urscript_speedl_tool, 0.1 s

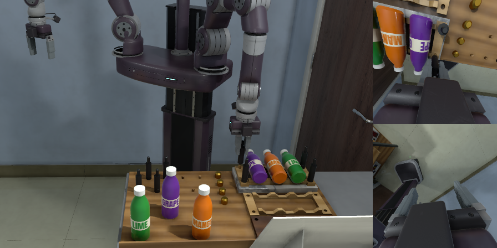R -585 435 1494, 0 100 0, -89 0 46, 94. L 216 636 1095, 0 100 0, -100 0 -7, 19. Base. Camera 752, 2 44 90, 100 -4 0

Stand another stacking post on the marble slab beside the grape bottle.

speedl(in_tool([0.000, 0.000, 0.000, 0.00, 0.00, 0.00]), a=5) # right
rq_move(0) # right
speedl(in_tool([-0.005, 0.002, 0.009, 0.00, 0.00, 0.00]), a=5) # left
rq_move(255) # left
set_base([0.000, 0.000, 0.00])
